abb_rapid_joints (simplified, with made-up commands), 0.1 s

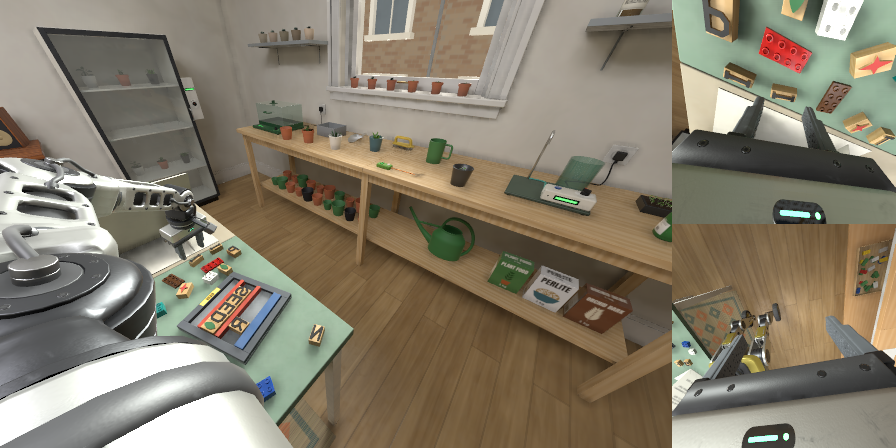R joints -3 115 31 113 -56 104 -145, 312 -345 1241, 0 0 -100, 0 -100 0, 110. L joints 69 92 -108 57 -82 53 -108, 218 752 885, -6 24 -97, -97 -26 0, 54. Torso joints 485. Base. Head 40 36. Camera 107 56 1374, 62 52 -59, 64 -77 0
T_ROB_R: MoveAbsJ [-2.9,114.6,31.2,112.7,-55.7,103.5,-145.5], v10, fine, tool0;
T_ROB_R: g_MoveTo 110.0;
T_ROB_L: MoveAbsJ [69.0,91.7,-107.9,56.7,-81.8,53.2,-108.1], v10, fine, tool0;
T_ROB_L: g_MoveTo 53.9;
Set_torso [485.2];
Set_base [0.0,0.0,0.0];
Set_head [40.0,36.0];

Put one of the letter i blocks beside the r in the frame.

T_ROB_L: MoveAbsJ [67.5,90.7,-109.2,55.6,-80.0,50.5,-109.2], v80, fine, tool0;
Set_base [-0.2,0.0,0.0];
